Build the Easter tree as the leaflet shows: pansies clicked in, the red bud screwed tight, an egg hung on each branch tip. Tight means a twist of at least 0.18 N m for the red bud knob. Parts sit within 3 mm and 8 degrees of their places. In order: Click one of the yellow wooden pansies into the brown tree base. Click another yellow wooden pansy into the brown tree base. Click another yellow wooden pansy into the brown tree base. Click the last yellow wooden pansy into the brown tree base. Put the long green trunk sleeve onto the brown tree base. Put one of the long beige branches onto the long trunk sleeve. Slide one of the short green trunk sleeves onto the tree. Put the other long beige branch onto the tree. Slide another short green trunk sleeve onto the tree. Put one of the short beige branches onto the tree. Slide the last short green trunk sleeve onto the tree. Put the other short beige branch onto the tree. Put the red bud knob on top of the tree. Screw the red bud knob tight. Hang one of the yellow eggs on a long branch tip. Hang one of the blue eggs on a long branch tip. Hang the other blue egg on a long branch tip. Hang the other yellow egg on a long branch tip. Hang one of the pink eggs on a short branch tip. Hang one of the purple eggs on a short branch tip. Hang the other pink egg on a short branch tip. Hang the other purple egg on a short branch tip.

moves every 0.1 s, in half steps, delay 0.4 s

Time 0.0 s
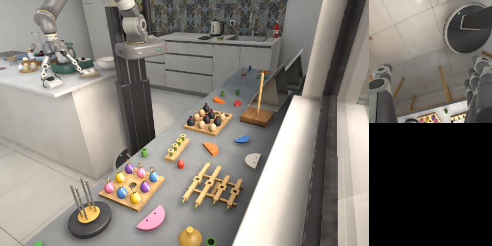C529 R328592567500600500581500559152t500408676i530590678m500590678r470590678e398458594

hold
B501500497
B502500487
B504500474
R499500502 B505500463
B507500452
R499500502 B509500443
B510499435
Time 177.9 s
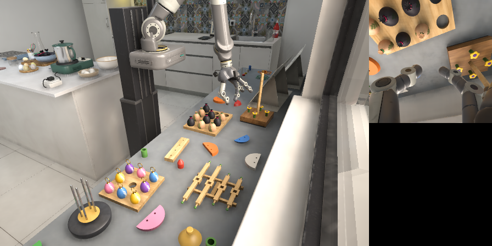C529 R555629539517597482581496558034t500470676i530624657m500528678r470624657e522468572

R468504407496502498500
R467506408496504498500
R464506407496504498500
R466506406496504498500
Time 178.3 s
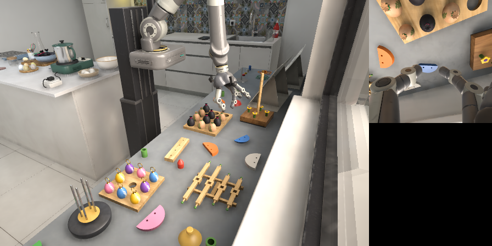C529 R547630518518596481582496557034t500470676i530624657m500528678r470624657e520469556

R467506405495504496500
R469506404493506498500
R472504404494506499500
R474504405495506496500
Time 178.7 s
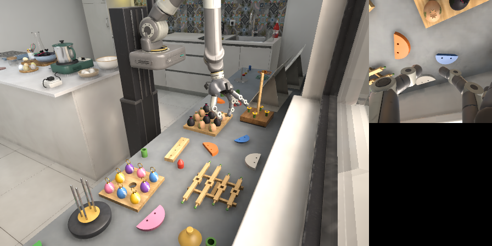C529 R540631498519596478583496555034t500470676i530624657m500528678r470624657e516471542

R472506404495506496500
R473504406495506496500
R473502406495506496500
R471504407495504496500
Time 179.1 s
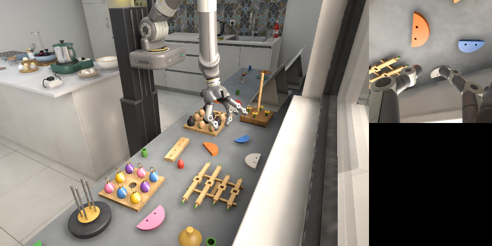C529 R533633476520594474586496552034t500470676i530624657m500528678r470624657e511475528

R472504411495504496500
R474504417496506498500
R476502423496506498500e460520460
R476504431496504498500e464522465
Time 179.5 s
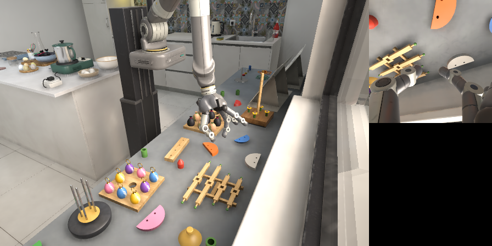C529 R526634456521593470587496549034t500470676i530624657m500528678r470624657e501479515

R482504439496502498500e457520465
R484504447496504498500e452518466
R486502458
R489500466498502497500
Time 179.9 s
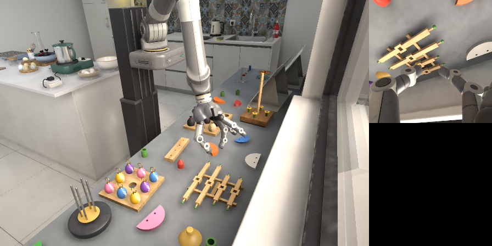C529 R521635439521592466589496545034t500470676i530624657m500528678r470624657e490484505

R493498473
R497498482
R496500491
hold
